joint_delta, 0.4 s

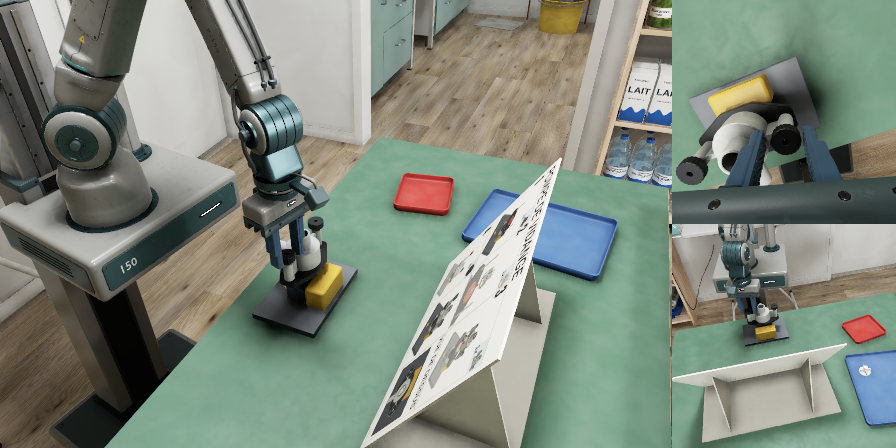R joints -41 23 -37 129 25 35 172, 431 56 135, 0 0 -100, -13 -99 0, 35. Torso joints 540. Camera 891 -442 674, -48 66 -59, 83 56 -4

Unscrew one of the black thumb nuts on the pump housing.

R500501499499501500500500
